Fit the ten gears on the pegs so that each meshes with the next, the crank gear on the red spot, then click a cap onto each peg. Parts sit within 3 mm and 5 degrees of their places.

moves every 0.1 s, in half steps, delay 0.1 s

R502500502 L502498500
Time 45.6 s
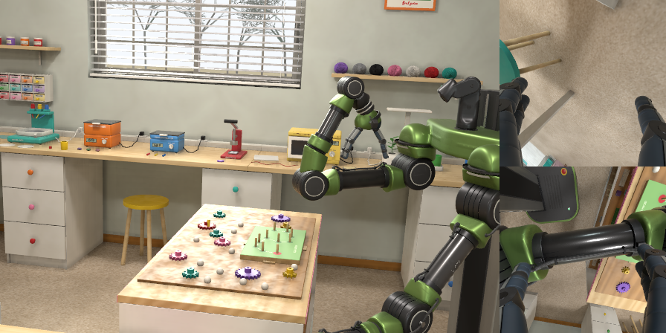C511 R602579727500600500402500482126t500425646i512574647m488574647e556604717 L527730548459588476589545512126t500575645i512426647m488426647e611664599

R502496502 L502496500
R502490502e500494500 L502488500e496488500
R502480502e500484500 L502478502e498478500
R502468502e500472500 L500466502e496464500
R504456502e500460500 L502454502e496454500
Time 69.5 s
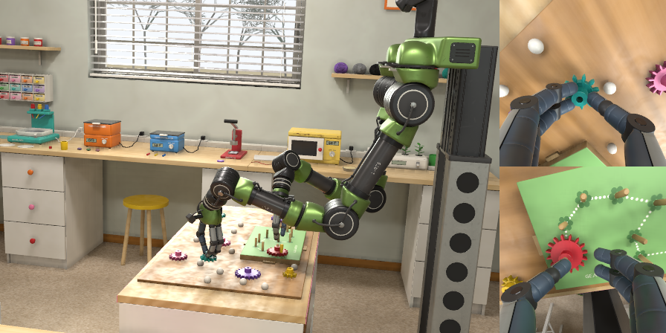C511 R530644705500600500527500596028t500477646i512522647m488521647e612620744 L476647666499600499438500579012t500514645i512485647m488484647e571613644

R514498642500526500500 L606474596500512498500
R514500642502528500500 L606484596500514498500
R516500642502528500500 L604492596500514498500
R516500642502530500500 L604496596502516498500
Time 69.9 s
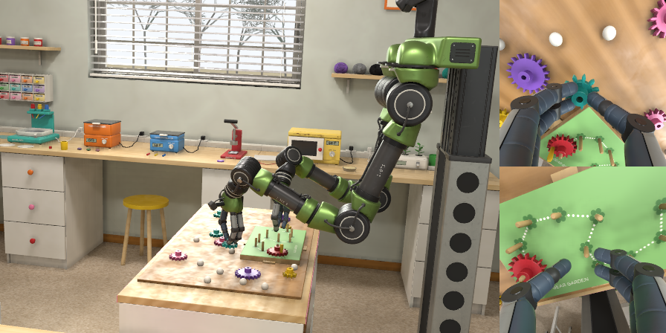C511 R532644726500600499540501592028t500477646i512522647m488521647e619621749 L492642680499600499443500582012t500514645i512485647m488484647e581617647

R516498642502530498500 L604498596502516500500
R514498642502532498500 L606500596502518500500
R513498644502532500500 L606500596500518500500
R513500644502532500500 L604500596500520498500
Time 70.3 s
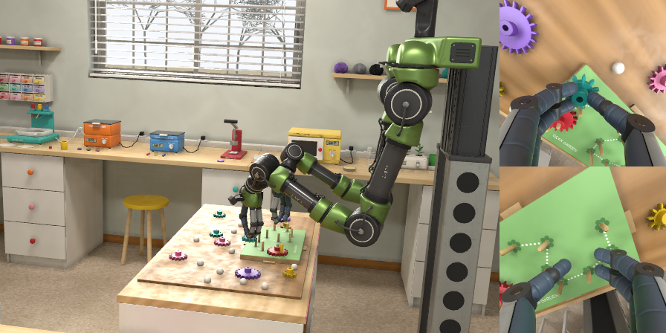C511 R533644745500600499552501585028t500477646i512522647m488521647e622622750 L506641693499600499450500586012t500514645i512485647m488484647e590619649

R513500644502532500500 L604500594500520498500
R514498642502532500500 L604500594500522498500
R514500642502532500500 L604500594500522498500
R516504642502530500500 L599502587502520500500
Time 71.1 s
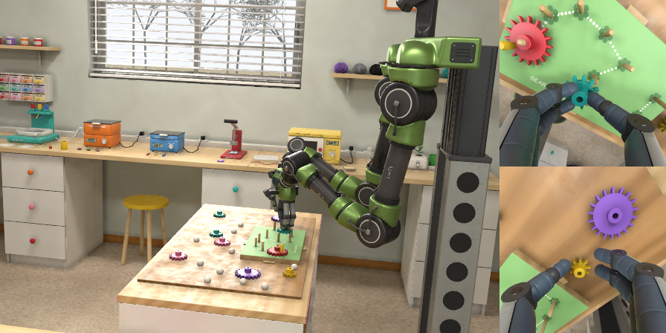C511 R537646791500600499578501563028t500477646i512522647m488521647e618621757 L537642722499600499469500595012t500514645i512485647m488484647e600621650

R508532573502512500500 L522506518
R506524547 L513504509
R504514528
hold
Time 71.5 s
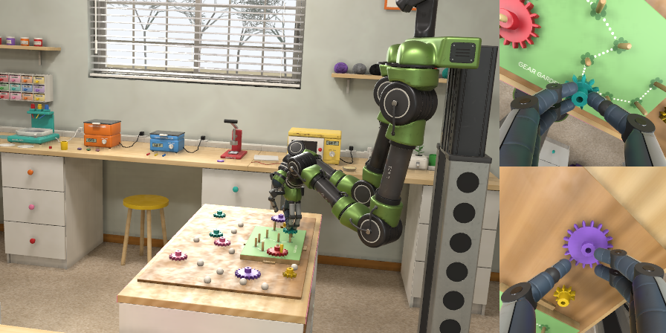C511 R539651804500600499582500557028t500477646i512522647m488521647e616620761 L542644727499600500471500596012t500514645i512485647m488484647e601621651

hold
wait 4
L500498496
hold
hold
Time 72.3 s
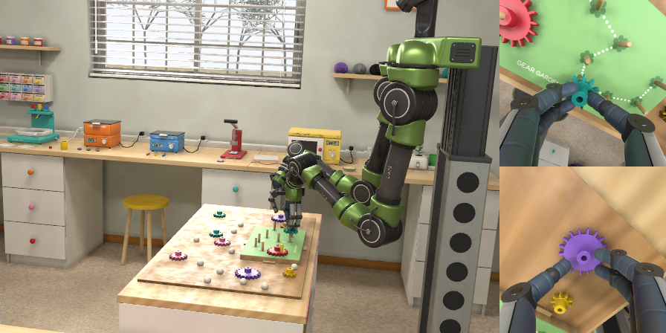C511 R539652806500600500583500556028t500477646i512522647m488521647e615620761 L542644727499600500471500596012t500514645i512485647m488484647e601621651

hold
hold
R500502496 L500504498500504500500
R500506496 L500510496
R502512496 L500514496500506498500
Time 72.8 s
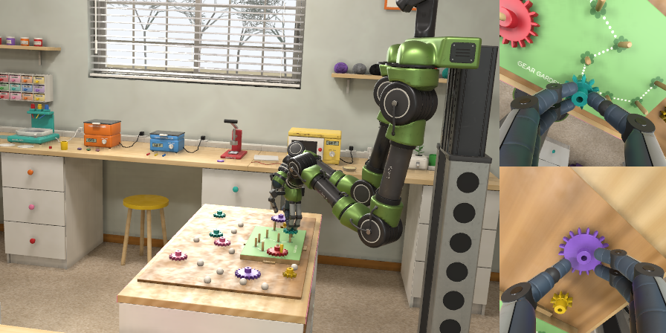C511 R539652806500600500583500556028t500477646i512522647m488521647e615620761 L542644727499600500472500596012t500514645i512485647m488484647e601621651

R502518498 L502518496
R502520498 L502524498
R502520498 L502530498
R500514498 L500534498
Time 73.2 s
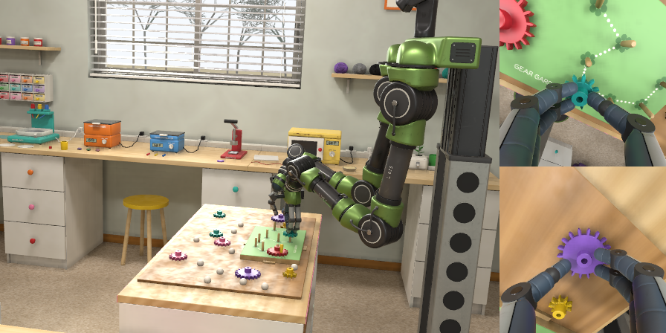C511 R539655806500600500583500556028t500477646i512522647m488521647e616620761 L542647726500600500474500596012t500514645i512485647m488484647e601621650

R500510498 L502532498
L500526498
L502520498
hold
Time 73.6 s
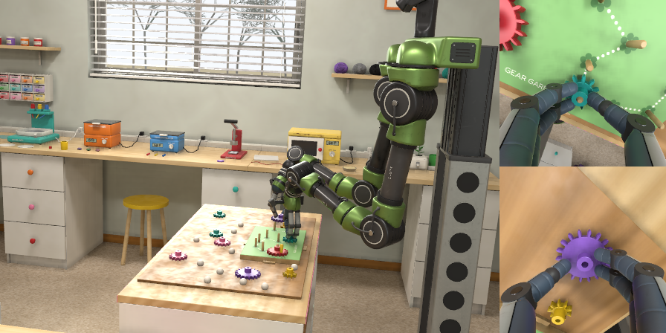C511 R539657806500600500583500556028t500477646i512522647m488521647e616620760 L542652726500600500474501597012t500514645i512485647m488484647e602621649

L502506498
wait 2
R502500500t500505500i500496500m500495500 Lt500496499i500504499m500506498
R502502500t500506500i500495500m500494500 L502500498t500499499i500501499m500502499
Rt500506500i500495500m500494500 Lt500501500i500499500m500499500
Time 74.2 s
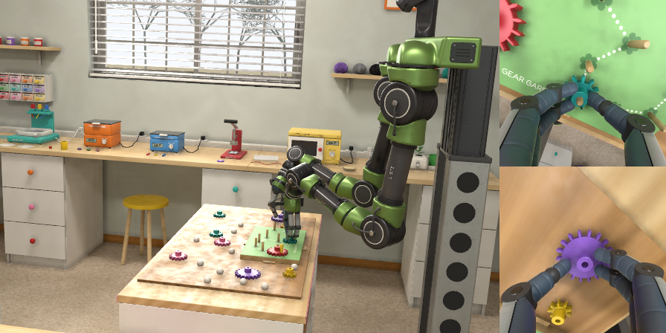C511 R539657806500600500583500556026t500478646i512521647m488521647e616620760 L542653726500600500474500597012t500514646i512486647m488484647e603621649

Rt500506500i500495500m500494500 L500498498t500502500i500498500m500498500
Rt500506500i500495500m500494500 L500492498t500503500i500496500m500496500
R502496496500502500500t500501499i500495500m500499499 L500482498t500504500i500495500m500495500
R503490486500504500500i500495500 L497468490t500507500i500494500m500494500
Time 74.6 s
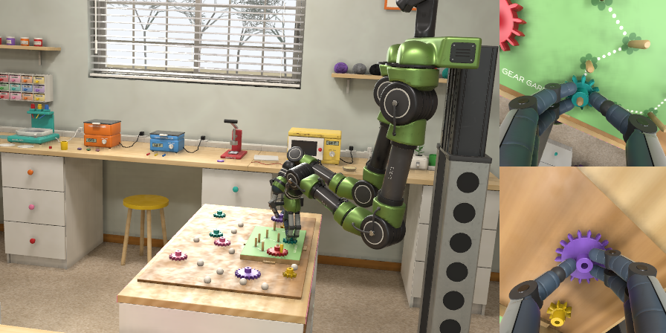C511 R539657806500600500583500556014t500484646i512515647m488515648e616620760 L542653726500600500474501597016t500516646i512484647m488482647e603621649

R502482472500506500500t500506498i500498499m500495498 L490456477500502502500m500497500
R505468448500506500500t500510497i500497498m500492498 L478450454
R507456422500508500500t500509498m500494499 L466452431
R509442394t500507498m500493498 L452462407500500500500m500501500
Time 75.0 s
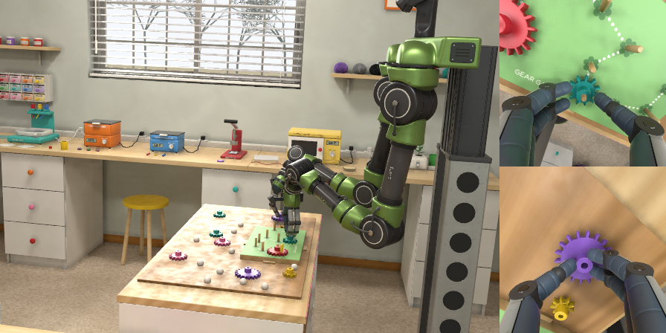C511 R539655803500600500584500554012t500485646i512514647m488515647e618621759 L540648724500600500474500597028t500523646i512478647m488477647e602621649

R511434376500506500500t500506498 L443472391500498500500
R512438365500506500500 L438482380500496500500
R514446359i500495498m500492497 L437490376
R514460359t500507497i500494498 L435496374500496500500
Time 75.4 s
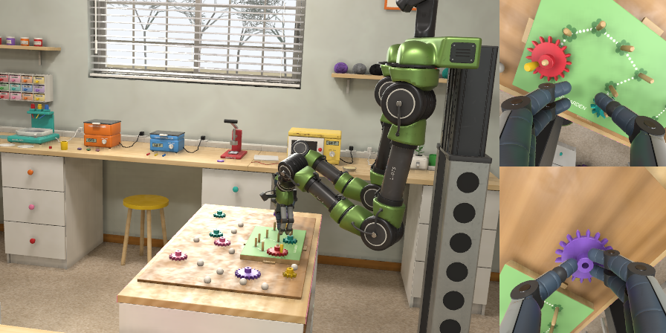C511 R540647786500600500586500551012t500486646i512515647m488515647e623622753 L532643709500600500474500597028t500523646i512478647m488478647e602621646

R515472357t500508497m500491497 L435500374498496500500
R512484359 L435504374498494500500
R512492359 L435510374
R512498369 L435518374498496500500
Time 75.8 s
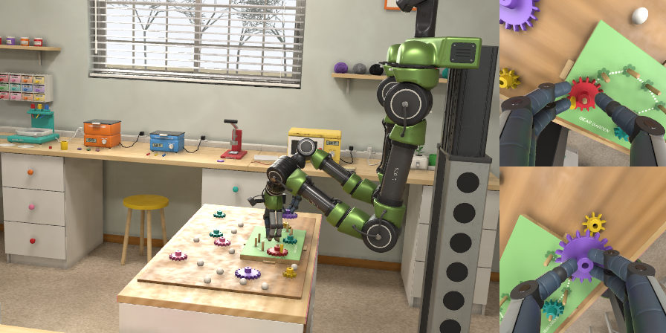C511 R542642768500600501586499550011t500486646i512514647m488515647e631622749 L523642693500600500472500596028t500523646i512478647m488478647e601621644

R513504381 L435526374500496502500
R510508405498502502500 L440534382
R509512426498504502500 L445538395
R506510450498506502500 L457536416498500500500
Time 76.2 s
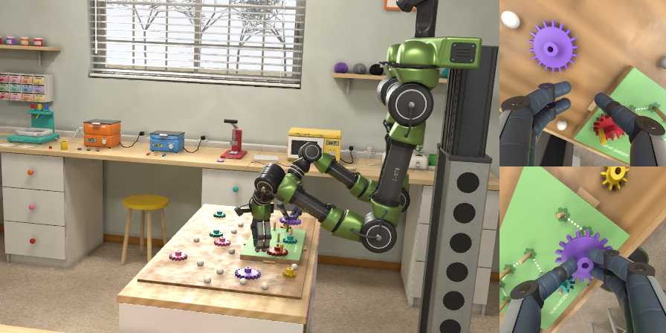C511 R543642746500600501586499550011t500486646i512514647m488514647e637622749 L512646671500600500470500595028t500523646i512478647m488478647e597621642

R505508470500506500500 L468530435498502500500
R503504484500506500500 L480522456498506500500
L488514473
hold
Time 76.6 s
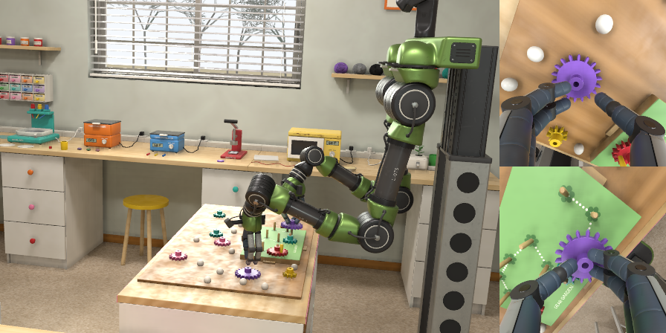C511 R544643740500600500588500548011t500486646i512514647m488514647e639621749 L506651660500600500470500595028t500523646i512478647m488478647e594620641

L497502494500502502500
hold
L500498500
hold
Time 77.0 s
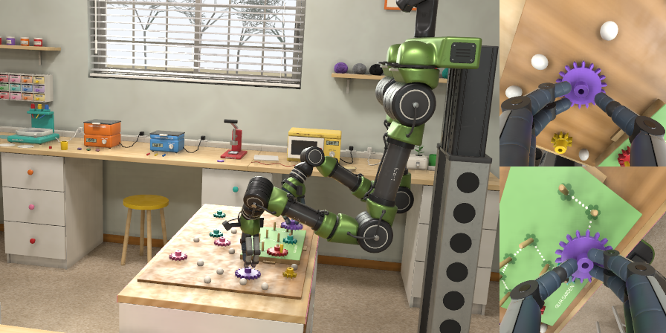C511 R544644739500600500588500547011t500486646i512514647m488514647e639621750 L505652658500600500472500596028t500523646i512478647m488478647e593620641

hold
hold
hold
R502498502 L504498502
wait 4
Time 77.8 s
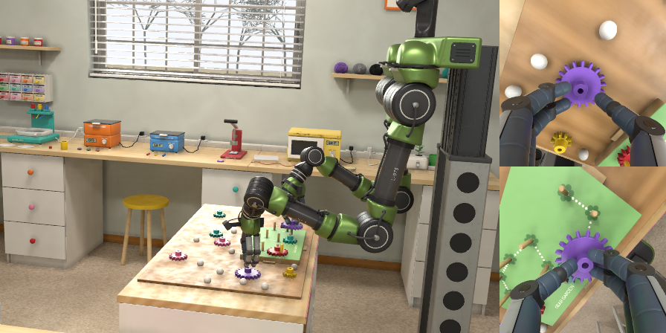C511 R544643740500600500588500547011t500486646i512514647m488514647e639621750 L505652658500600500472500596028t500523646i512478647m488478647e593620641

R502504500500504500500
R502510500500508500500
R502516500500510500500
R502520500
R502526500
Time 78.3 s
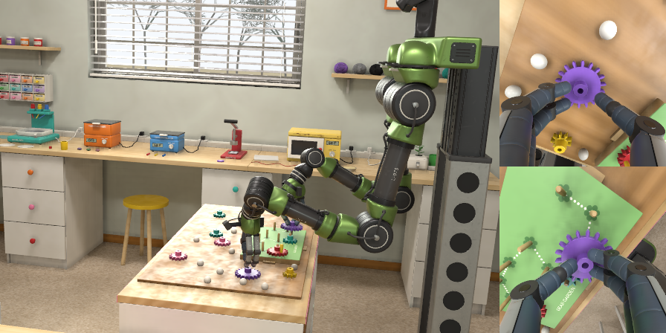C511 R544645740500600500590500544011t500486646i512514647m488514647e640621750 L505652658500600500472500596028t500523646i512478647m488478647e593620641

R502530500
R502532500
R502532500
R502528500
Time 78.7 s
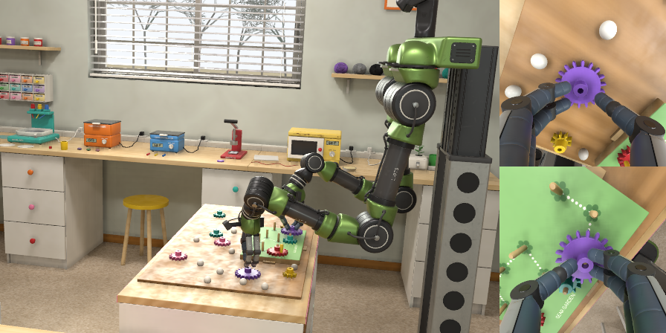C511 R544650740500600500591500543011t500486646i512514647m488514647e641621750 L505652658500600500472500596028t500523646i512478647m488478647e593620641

R502520500
R502512500
hold
hold
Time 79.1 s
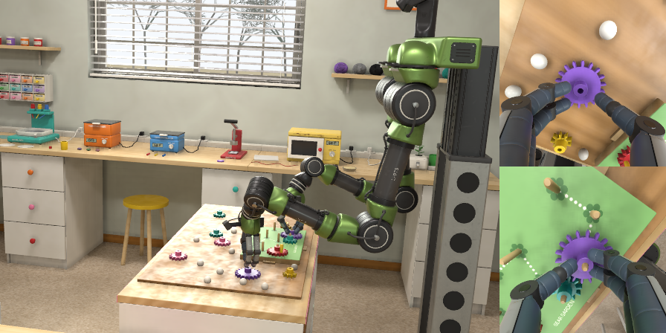C511 R544653740500600500590500543011t500486646i512514647m488514647e643621750 L505652658500600500472500596028t500523646i512478647m488478647e593620641

hold
Rt500505498i500495498m500494498
R502498500t500502499i500498499m500498499
Rt500499500i500501500m500501500
R502496500t500498500i500503500m500502500
R502490500t500497500i500504500m500503500
R502482502t500496500i500504500m500504500
R501472510t500493500i500506500m500507500
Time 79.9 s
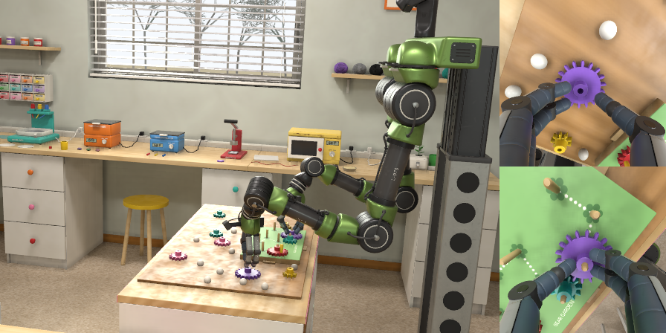C511 R544653740500600500591500543016t500483646i512517646m488517647e643621750 L505652658500600500472500596028t500523646i512478647m488478647e593620641

R500466520i500504500m500505499
R498468542500504500500t500497499
R496474564500508500500
R496486588500514500500
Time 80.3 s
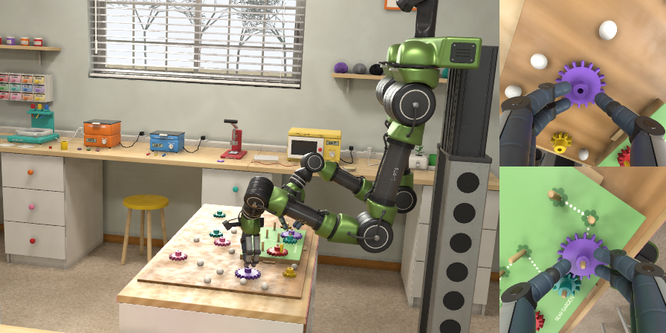C511 R544648742500600500591500542028t500477646i512522647m488522646e641621749 L505652658500600500472500596028t500523646i512478647m488478647e593620641

R497492606500518500500
R496500616500518500500
R496506618502518500500m500499500
R496516612502516500500
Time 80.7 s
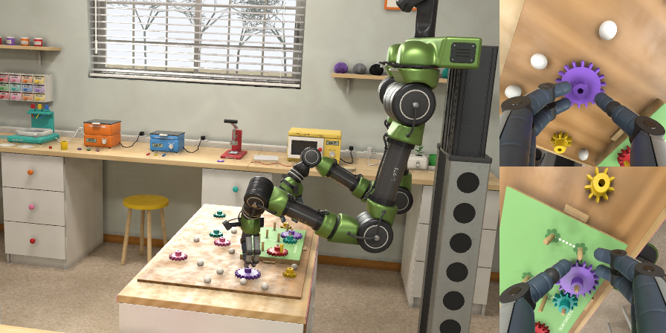C511 R543647757500600499594500535028t500477645i512522647m488523646e639621747 L505652658500600500472500596028t500523646i512478647m488478647e593620641

R497522602502514500500
R497524582
R499522562
R500518542
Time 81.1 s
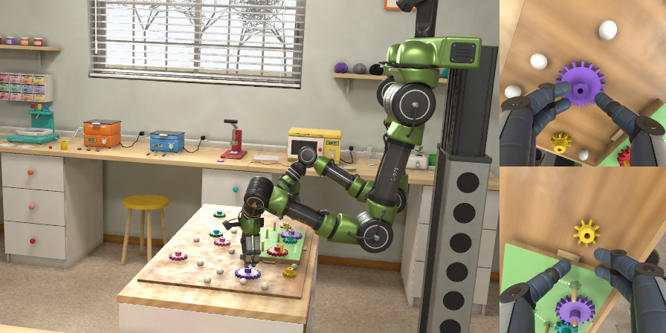C511 R542649773500600500596500528028t500477645i512522647m488522646e635622747 L505652658500600500472500596028t500523646i512478647m488478647e593620641

R502512526
hold
hold
R500500502500498500500
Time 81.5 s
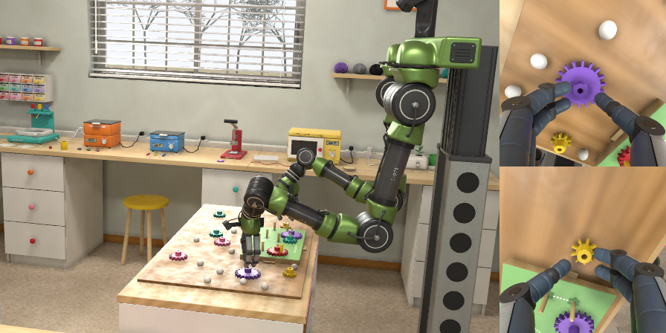C511 R542652778500600500596500527028t500477645i512522647m488522646e633622747 L505652658500600500472500596028t500523646i512478647m488478647e593620641

hold
hold
R502498500
hold
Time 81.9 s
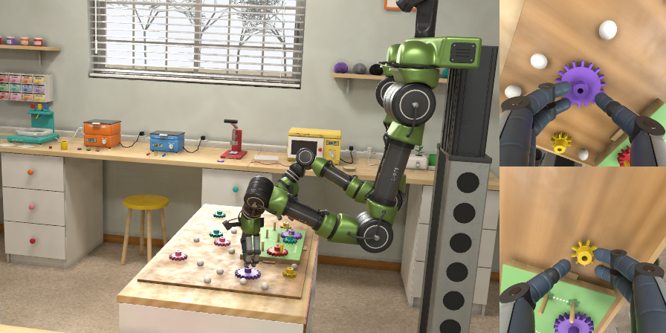C511 R542652778500600500596500528028t500477645i512522647m488522646e633622748 L505652658500600500472500596028t500523646i512478647m488478647e593620641

R502502498
R502506498
R502514498
R502518500
R502520500
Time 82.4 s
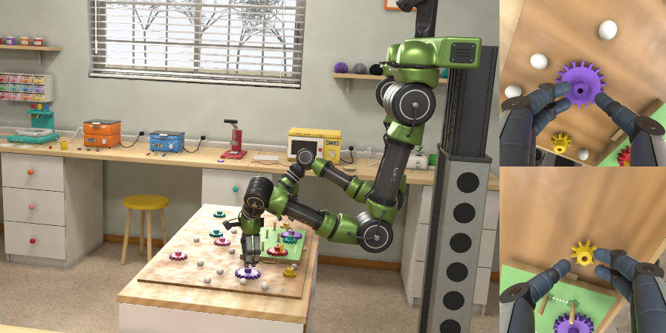C511 R542653778500600500596500528028t500477645i512522647m488522646e633622747 L505652658500600500472500596028t500523646i512478647m488478647e593620641

R502520500
R502516500
R502512498
hold
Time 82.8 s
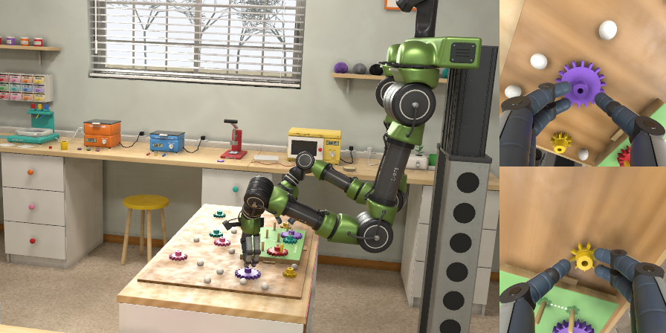C511 R542656778500600500596500528028t500477645i512522647m488522646e634622747 L505652658500600500472500596028t500523646i512478647m488478647e593620641

hold
R502500500
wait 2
R502500500t500504500i500495500m500496500 L500502500
R502502500 L500508500
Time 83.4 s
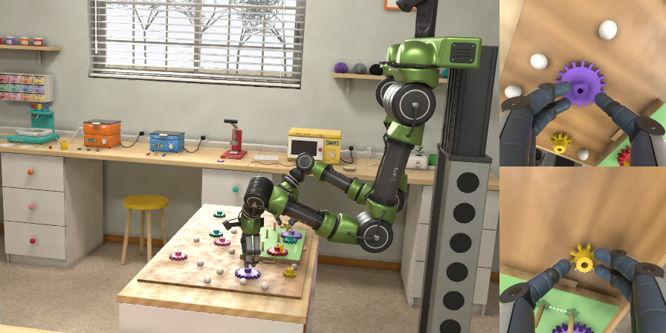C511 R542657778500600500596500528028t500477645i512522647m488522646e634622747 L505652658500600500472500596028t500523646i512478647m488478647e593620641

Rt500504500i500495500m500496500 L500514500
Rt500504500i500495500m500496500 L502520500
Rt500504500i500495500m500496500 L502522498
Rt500504500i500495500m500496500 L504520498
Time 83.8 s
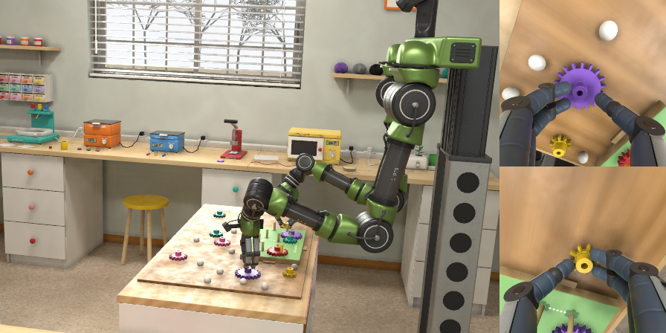C511 R542657778500600500596500528019t500481645i512517647m488518646e634622747 L505653658500600500472500596028t500523646i512478647m488478647e593620641

R500492500t500501500i500495500m500496500 L502516498
R500482498i500499500m500499500 L502512500
R499468492500496502500t500504498i500497498m500497499
R500456482500490500500t500507497i500496498m500496498
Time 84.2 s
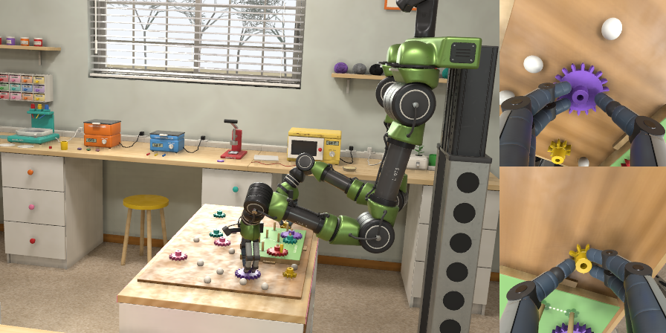C511 R542656778500600500596500528014t500483646i512513647m488515647e634622747 L505657658500600500472500596028t500523646i512478647m488478647e594621641

R497444464500480500500
R493434447500470500500
R488438429500460500500t500505499m500495499
R485446414500454500500
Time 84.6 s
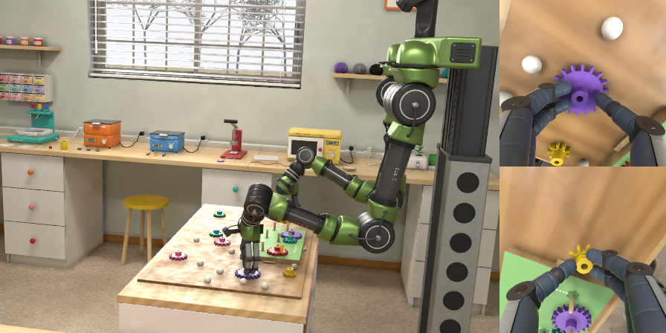C511 R541649774500600500594500535012t500484644i512513646m488515646e632622748 L505657658500600500472500596028t500523646i512478647m488478647e594621641

R484460404500448500500
R483472402500446500500
R483482400498446500500
R483490400498446500500
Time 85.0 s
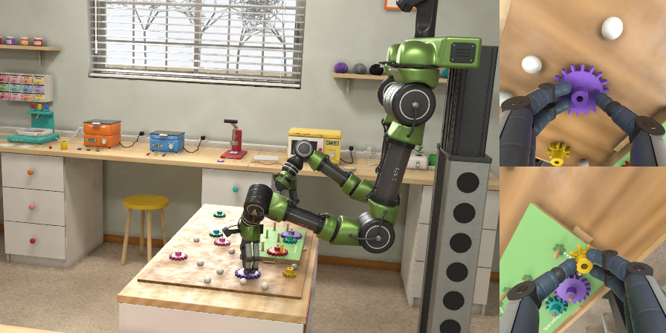C511 R539642761500600501582500558012t500484645i512513646m488515647e629622749 L505657658500600500472500596028t500523646i512478647m488478647e594621641

R483496400498446500500
R483498400498446500500
R485500400498448500500
R485500402498448500500
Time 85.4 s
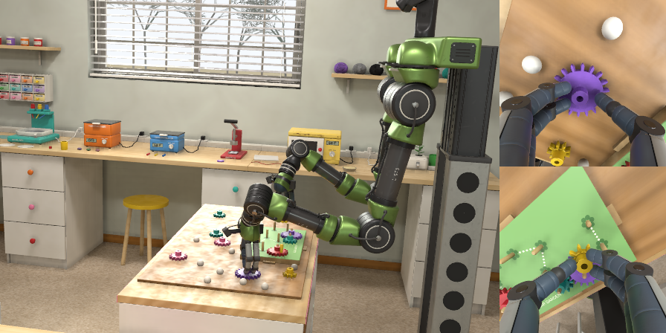C511 R536641746500600501562499578012t500484645i512513646m488515647e624622750 L505657658500600500472500596028t500523646i512478647m488478647e594621641

R486502408498452500500
R487504417498456500500
R490508433500464500500
R493510447500470500500
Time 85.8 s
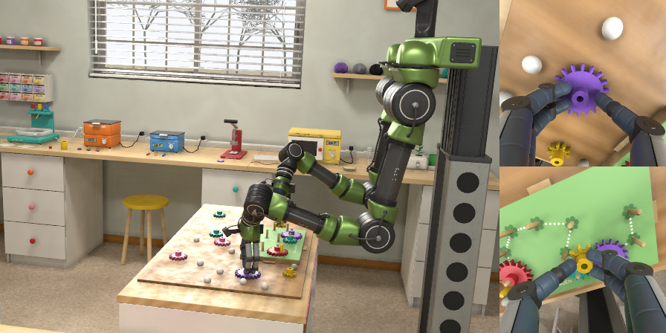C511 R533642732500600501540499592012t500484645i512513646m488515647e619621749 L505657658500600500472500596028t500523646i512478647m488478647e594621641

R495510465500478500500
R498508480498486500500
R499504490
R500500496498496502500
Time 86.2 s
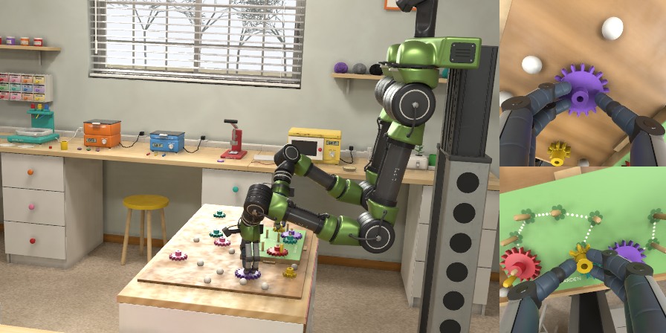C511 R532643725500600501527499596012t500484645i512513646m488515647e616621748 L505657658500600500472500596028t500523646i512478647m488478647e594621641

hold
Rm500494498
hold
hold
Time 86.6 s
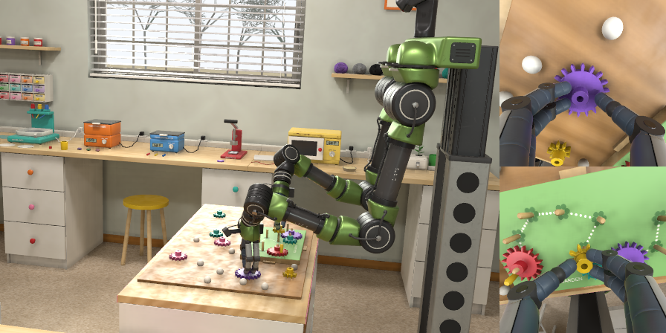C511 R532643724500600500525500597012t500484645i512513646m488515647e616621748 L505657658500600500472500596028t500523646i512478647m488478647e594621641

R502504502500504500500
R502510502500506500500
R502516502
R504520500500504500500
R502526500
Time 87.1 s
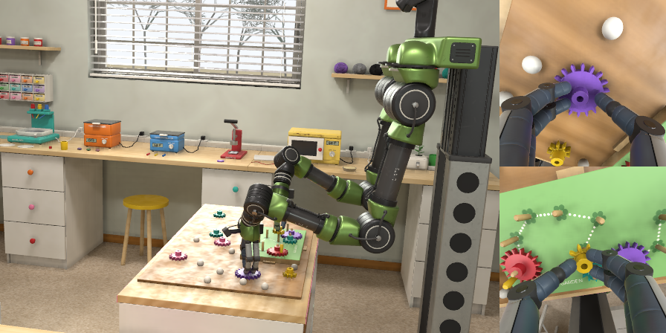C511 R532645724500600500527500596012t500484645i512513646m488515647e616621748 L505657658500600500472500596028t500523646i512478647m488478647e594621641

R502530500
R502532500
R502532500
R502526500
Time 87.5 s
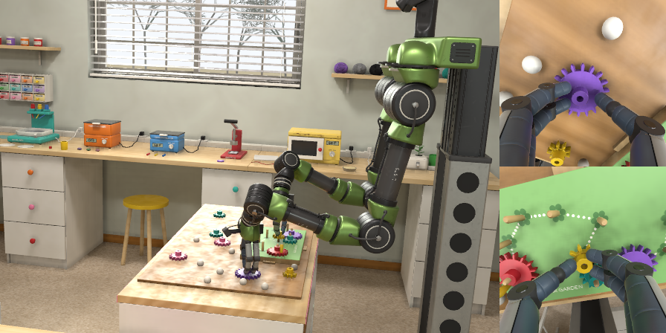C511 R532650724500600500528500596012t500484645i512513646m488515647e618621748 L505657658500600500472500596028t500523646i512478647m488478647e594621641

R502520500
R502512500
hold
hold
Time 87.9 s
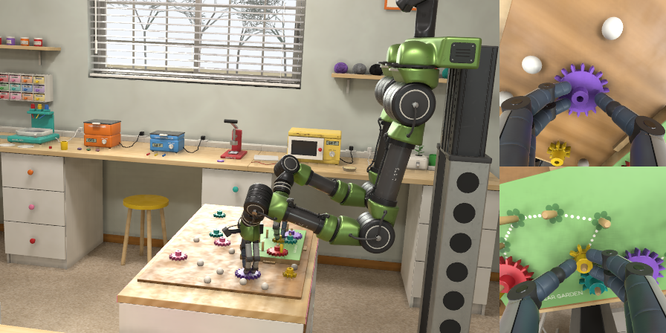C511 R532653724500600500528500596012t500484645i512513646m488514647e619621748 L505657658500600500472500596028t500523646i512478647m488478647e594621641

hold
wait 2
Rt500503499i500498500m500497499 L502500500t500494500i500505500m500506500
R502498500t500501500i500500501m500500501
Rt500498500i500502500m500502500 Lt500494500i500505500m500506500
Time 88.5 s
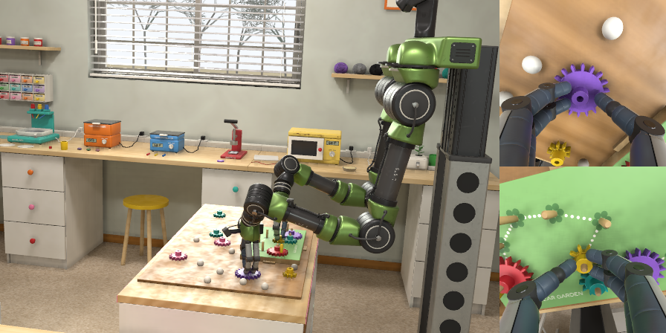C511 R532653724500600500528500596012t500484645i512512646m488514647e619621748 L505657658500600500472500596026t500522646i512479647m488479647e594621641

Rt500497500i500503500m500503500 L502500500t500494500i500505500m500506500
R502492500t500496499i500504499m500504499 Lt500494500i500505500m500506500
R500486502t500494500i500508500m500506500 L502498502t500499500i500505500m500501500
R495474510500502500500t500496500 L503492510500502500500t500498499i500501500m500503499
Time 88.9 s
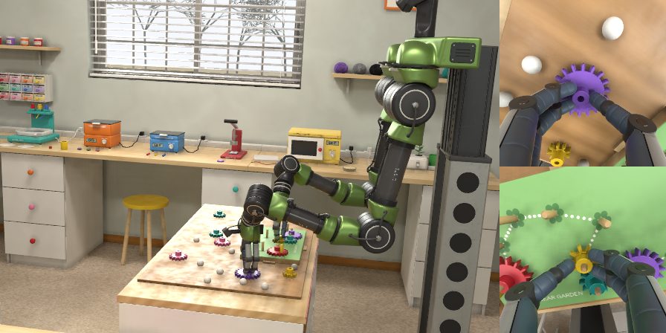C511 R532653724500600500528500596018t500481645i512515647m488517647e619621748 L505657658500600500472500596014t500516646i512484647m488485648e594621641

R488464521500504500500m500503500 L508484525t500494498i500503499m500505498
R472460544500510500500 L512470549500506500500t500492497i500504498m500507497
R460462565500514500500 L519456576500510500500t500494498m500506498
R444470589500518500500 L525444603500514500500
